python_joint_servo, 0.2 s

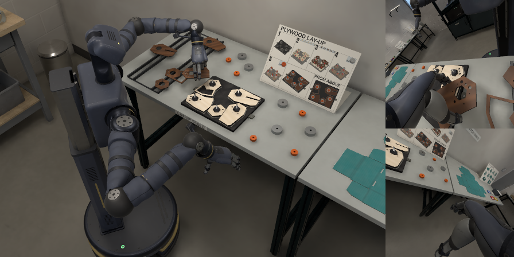R joints 82 107 -68 131 -95 66 -153, 382 -419 155, 0 0 -100, 100 0 0, 96, tips 15 -12 123, 21 106 124, 4 106 125, -13 107 122, -28 104 102. L joints 87 57 -84 90 124 -81 -71, 500 237 98, 0 -1 -100, 22 97 -1, 80, tips 15 0 125, 24 -94 126, 6 -96 125, -10 -43 56, -22 -42 51. Torso joints 626. Base. Camera 39 -1302 1351, 18 67 -72, 95 -31 -4
right.servo_j([1.430, 1.868, -1.179, 2.284, -1.655, 1.154, -2.664])
right.gripper.move(0.096)
right.move_thumb(0.015, -0.012, 0.123)
right.move_index(0.021, 0.106, 0.124)
right.move_middle(0.004, 0.106, 0.125)
right.move_ring(-0.013, 0.107, 0.122)
right.move_little(-0.028, 0.104, 0.102)
left.servo_j([1.526, 0.988, -1.460, 1.570, 2.163, -1.415, -1.243])
left.gripper.move(0.080)
left.move_thumb(0.015, 0.000, 0.125)
left.move_index(0.024, -0.094, 0.126)
left.move_middle(0.006, -0.096, 0.125)
left.move_ring(-0.010, -0.043, 0.056)
left.move_little(-0.022, -0.042, 0.051)
torso.move(0.626)
base.move(0.000, 0.000, 0.000)

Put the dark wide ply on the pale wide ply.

right.servo_j([1.430, 1.869, -1.178, 2.283, -1.652, 1.155, -2.666])
left.servo_j([1.534, 0.833, -1.469, 1.558, 2.187, -1.507, -1.353])
left.gripper.move(0.065)
left.move_thumb(0.016, -0.030, 0.123)
left.move_index(0.022, -0.079, 0.127)
left.move_middle(0.006, -0.080, 0.124)
left.move_ring(-0.010, -0.044, 0.056)
